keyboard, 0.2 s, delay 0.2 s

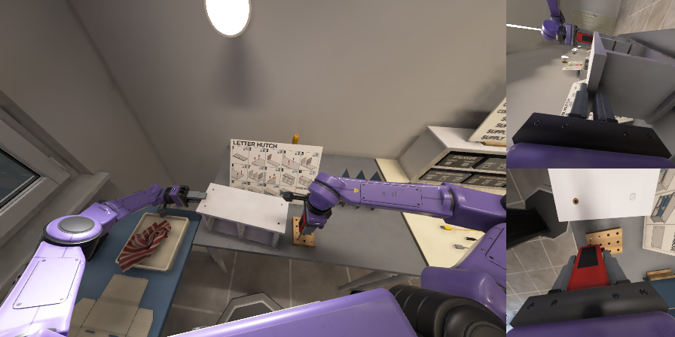R 186 570 252, -2 100 0, 13 1 99, 46. L -202 596 374, 100 0 -7, 0 100 0, 16. Base. Head -10 48. Camera 759, 0 74 67, 100 0 0

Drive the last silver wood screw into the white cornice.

R> x10 L> x16
